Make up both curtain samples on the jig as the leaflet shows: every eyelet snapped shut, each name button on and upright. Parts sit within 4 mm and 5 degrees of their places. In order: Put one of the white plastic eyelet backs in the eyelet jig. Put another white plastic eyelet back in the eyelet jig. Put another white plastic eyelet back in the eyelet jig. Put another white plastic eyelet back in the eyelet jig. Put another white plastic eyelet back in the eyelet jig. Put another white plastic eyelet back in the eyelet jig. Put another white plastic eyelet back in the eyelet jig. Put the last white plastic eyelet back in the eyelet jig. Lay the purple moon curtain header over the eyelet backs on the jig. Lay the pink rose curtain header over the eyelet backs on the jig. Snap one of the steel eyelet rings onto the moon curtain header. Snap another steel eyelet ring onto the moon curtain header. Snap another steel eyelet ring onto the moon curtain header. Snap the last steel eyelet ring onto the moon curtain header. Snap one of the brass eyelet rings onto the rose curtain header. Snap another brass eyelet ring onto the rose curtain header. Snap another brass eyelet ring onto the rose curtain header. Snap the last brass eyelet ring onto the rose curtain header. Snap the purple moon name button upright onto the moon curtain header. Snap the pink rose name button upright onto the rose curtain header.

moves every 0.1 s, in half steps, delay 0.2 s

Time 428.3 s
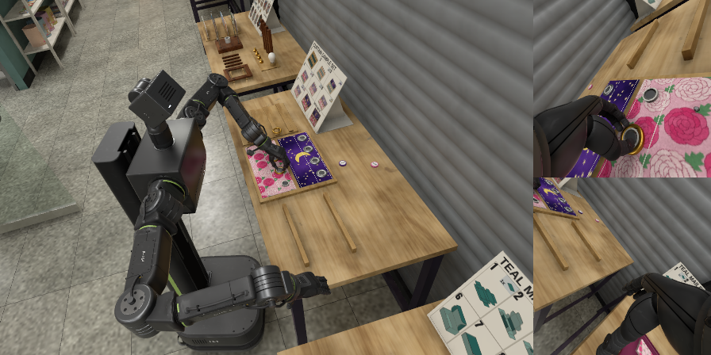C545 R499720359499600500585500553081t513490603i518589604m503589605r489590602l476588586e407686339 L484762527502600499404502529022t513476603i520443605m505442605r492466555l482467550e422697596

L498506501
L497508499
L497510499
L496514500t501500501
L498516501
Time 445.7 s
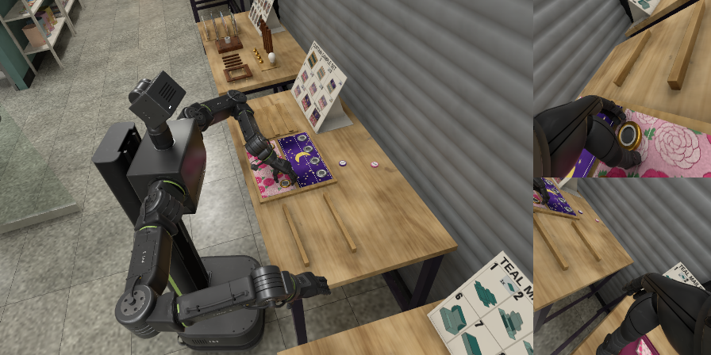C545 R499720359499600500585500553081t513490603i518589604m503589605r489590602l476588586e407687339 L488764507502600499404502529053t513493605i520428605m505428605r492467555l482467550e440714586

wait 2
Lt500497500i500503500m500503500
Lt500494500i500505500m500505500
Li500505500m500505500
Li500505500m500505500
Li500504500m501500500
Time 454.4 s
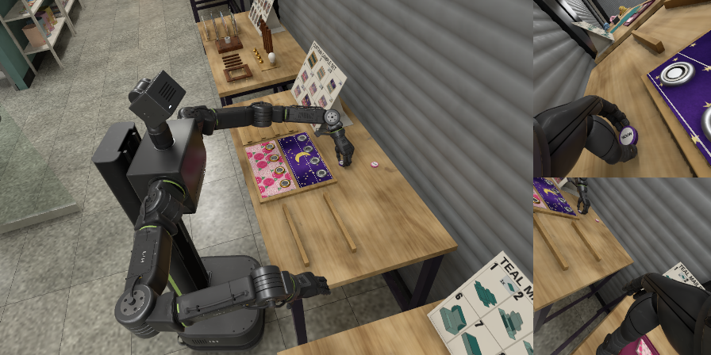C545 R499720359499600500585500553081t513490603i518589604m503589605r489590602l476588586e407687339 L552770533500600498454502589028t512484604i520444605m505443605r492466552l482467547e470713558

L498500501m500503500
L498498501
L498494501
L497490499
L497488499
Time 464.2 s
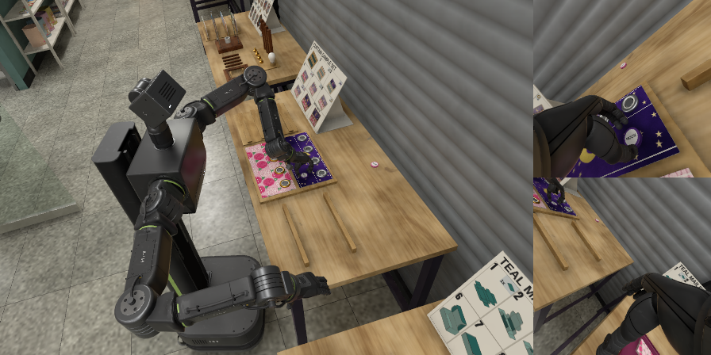C545 R499720359499600500585500553081t513490603i518589604m503589605r489590602l476588586e407686339 L509762516502600500410502457032t513483604i520439605m506440605r492466555l483467550e467680568

Lt499496500i500504500m500505500
Lt499496500i500504500m500505500
Lt500496500i500504500m500505500
Lt500496500i500504500m500505500
Lt500496500i500504500
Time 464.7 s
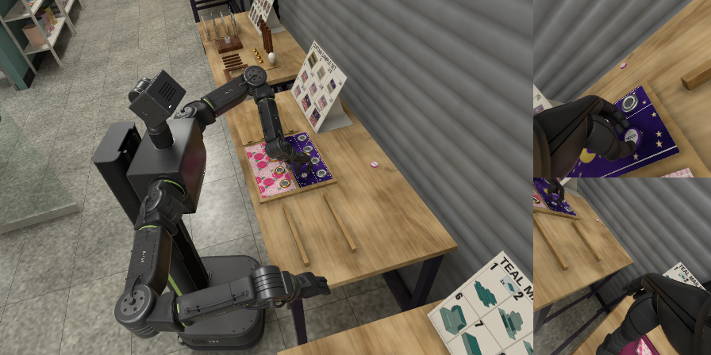C545 R499720359499600500585500553081t513490603i518589604m503589605r489590602l476588586e407686339 L509762516502600501410502457018t512478604i520446605m506448605r492466555l483467550e467680568

Lt500495500i500504500
Lt500495500i500503500
Lt500499500i500501500m500501500
Lt501491497i499504499m499505498r500500499l500500499
L498500501t500498500i500501500m499500500r500500501l499500500
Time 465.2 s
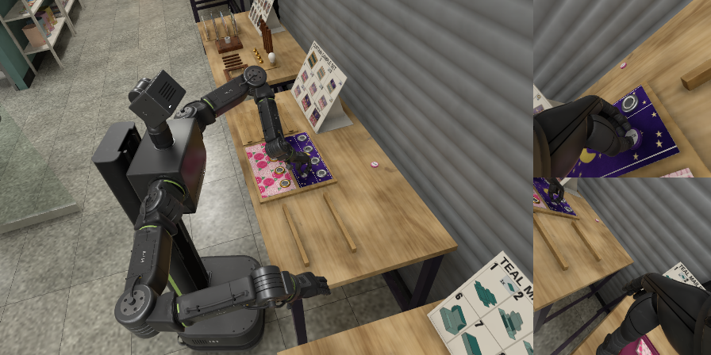C545 R499720359499600500585500553081t513490603i518589604m503589605r489590602l476588586e407686339 L509762516502600501410502457006t513470605i520452605m506453605r492466555l483467550e467680568

Lt500493498i500503499m500502499r500499500l500500499
L498502501t501487494i499506497m500506497r500500498l500500498
Lt500502501i500499501m500498501r499500500l501500500
L498502501r500500501l500500501
L496504502
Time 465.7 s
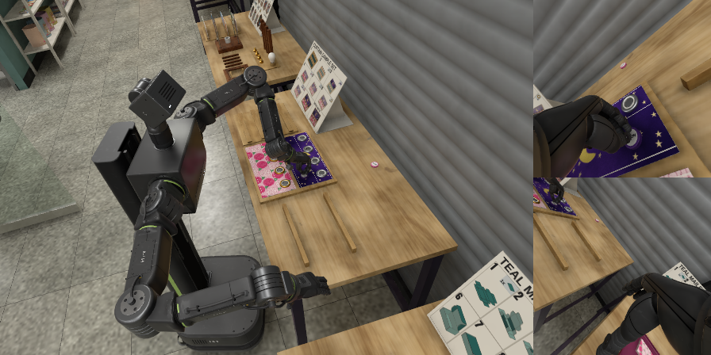C545 R499720359499600500585500553081t513490603i518589604m503589605r489590602l476588586e407686339 L509762515502600501410502457000t513462602i519456604m505457603r492466554l482467549e468680568

L496506502
L496506502
L498508501
L498510501t500501500
L498512501
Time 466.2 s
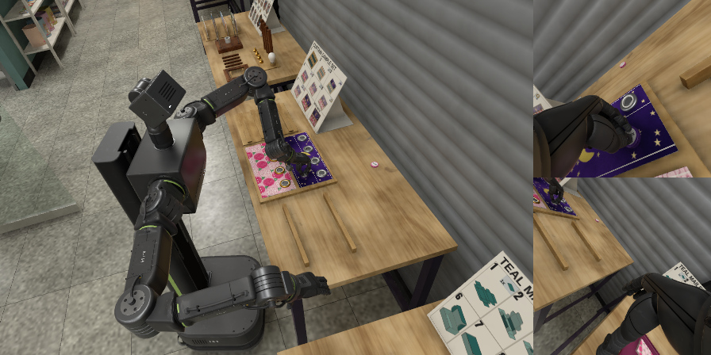C545 R499720359499600500585500553081t513490603i518589604m503589605r489590602l476588586e407686339 L509763515502600500410502457002t513468604i519453606m505453605r492466556l482467550e468681567

L499516503
L499518503t500502501
Li501500499
Lm501500500
L499518503
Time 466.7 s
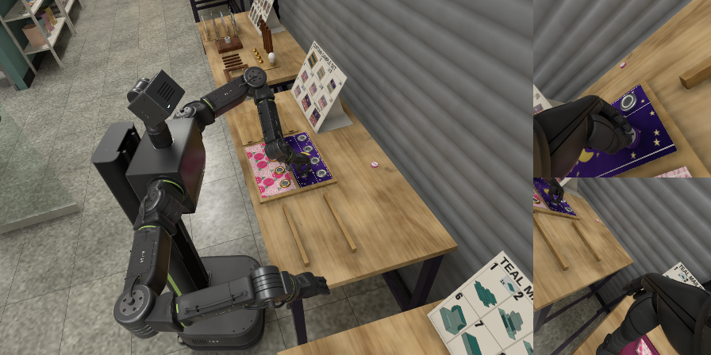C545 R498720358500600501585500553081t513490603i518589604m503589605r489590602l476588586e407686339 L509763515503600500410503457002t512467604i519453606m505453605r492466556l482467550e468681567

Lt501503501
Lt501504501
L500514504
L500508504t501505502i500500501
L500500504
L500490504
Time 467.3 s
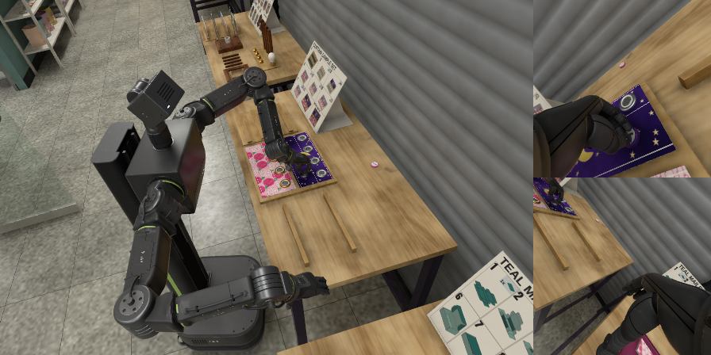C545 R498720358500600501585500553081t513490603i518589604m503589605r489590602l476588586e407686339 L509763515503600500410502457001t512467604i520453605m506453605r492466556l482467550e468681567

L499482503t501505501e497484499
L496474502t501504501
L496472502t500499500
L498476501t500497499
hold
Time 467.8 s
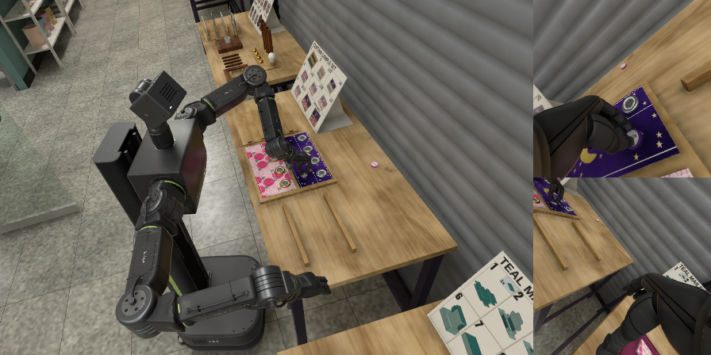C545 R499720359499600500585500553081t513490603i518589604m503589605r489590602l476588586e407687339 L509760515502600500410502457006t513472606i520453606m506453605r492466556l482467550e467679568

hold
hold
L498498501
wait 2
B504501500
B514503500
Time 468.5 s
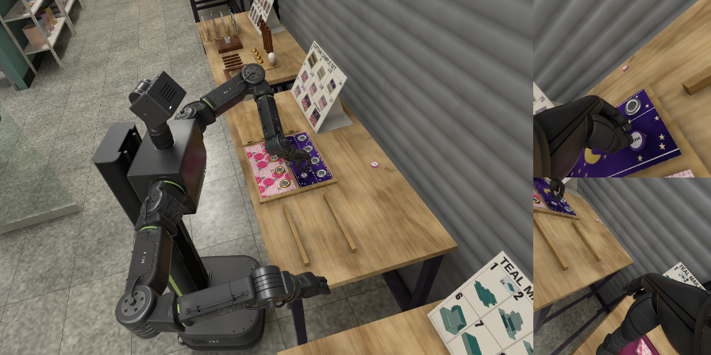C545 R499720359499600500585500553081t513490603i518589604m503589605r489590602l476588586e407687339 L509758515502600500410502457003t513469604i520453606m506453605r492466556l482467550e467678568

B524505500
B529506500
B524505500
hold
hold
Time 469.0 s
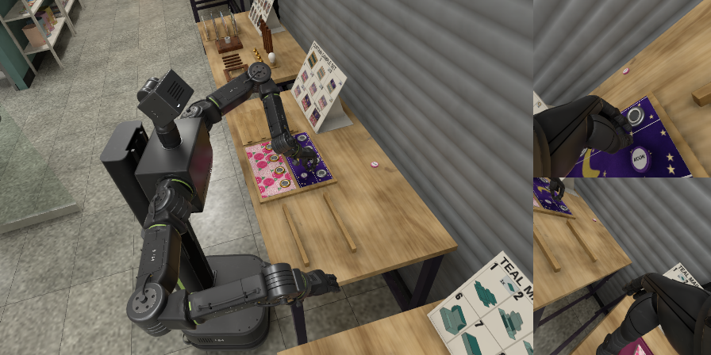C545 R509720360499600500585500553081t513490603i518589604m503589605r489590602l476588586e418687341 L519758517502600500410502457003t513469604i520453606m506453605r492466556l482467550e478678570

hold
hold
L505504502
hold
hold
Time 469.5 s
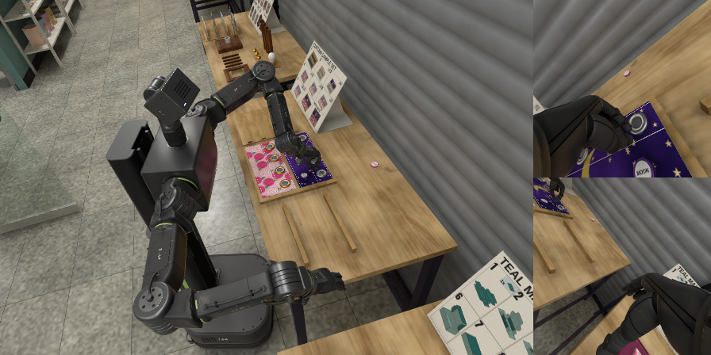C545 R508719360500600501585500553081t513490603i518589604m503589605r489590602l476588586e418687341 L519757517503600501410503457003t513469604i520453606m506453605r492466556l482467550e478678570

hold
hold
hold
hold
hold
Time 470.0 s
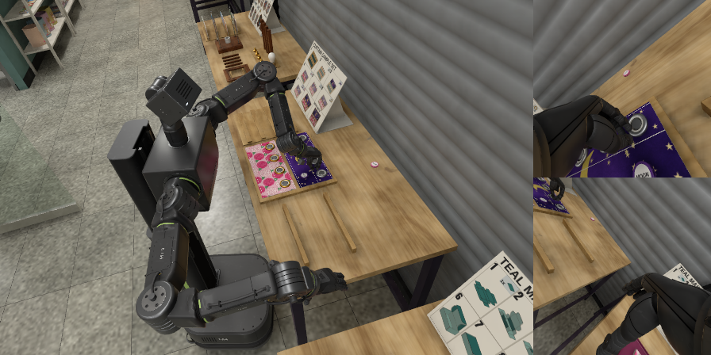C545 R510720360500600500585500553081t513490603i518589604m503589605r489590602l476588586e418687341 L520758517502600500410502457003t513469604i520453606m506453605r492466556l482467550e478678570

hold
L513500505500504500500t499503500i500497500m500497500
L534502506500508500500t499509500i500491500m500491500
L562502512500514500500t500514500i500486500m499486500
L581504516500520500500t500517500i500483500m499484500
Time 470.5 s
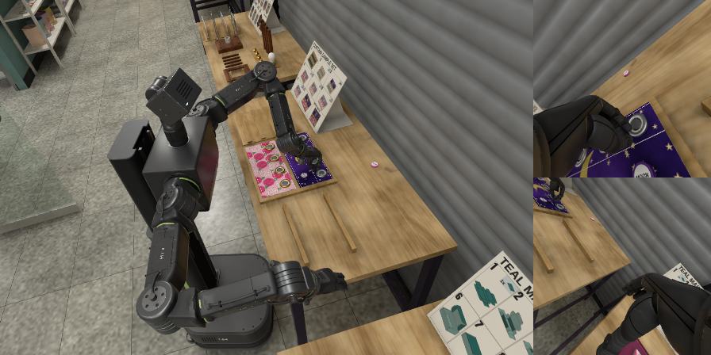C545 R510720360499600500585500553081t513490603i518589604m503589605r489590602l476588586e418687341 L521758517502600501410502457004t513469604i520453606m506452605r492466556l482467550e478678570

L601502519499524498500m500488500e503520501
L614500519499528498500e504538503
L622500522499528498500
L630502523499530498500
L632502520498530496500
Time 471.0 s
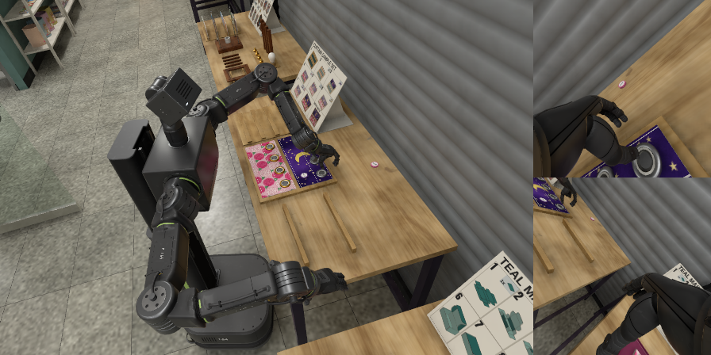C545 R510720360499600500585500553081t513490603i518589604m503589605r489590602l476588586e418687341 L537759519502600501405502469042t512488605i520433606m505433605r492466556l482467550e478680570

L637502515498530496500
L637500515498530496500e542524432
L633502517500530496500
L620502517500526496500
L602506512500522496500
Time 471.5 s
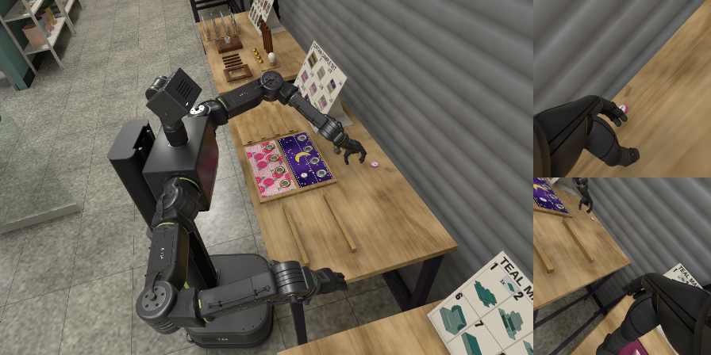C545 R510720360500600500585500553081t513490603i518589604m503589605r489590602l476588586e418687341 L564760523500600500401500490044t512489605i520433606m506432605r492466556l482467550e484686562

L567516509500514496500
L536526505500508496500
L513526503
L501520502
L497512504
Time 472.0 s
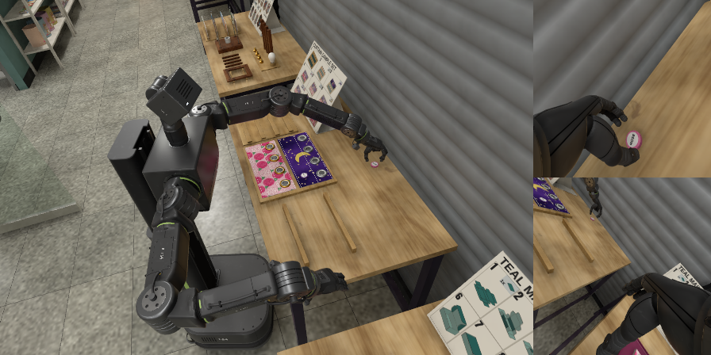C545 R510720360499600500585500553081t513490603i518589604m503589605r489590602l476588586e418687341 L583762525501600500400501504044t512489605i520433606m506432605r492466556l482467550e491695548

hold
hold
hold
hold
L498502505
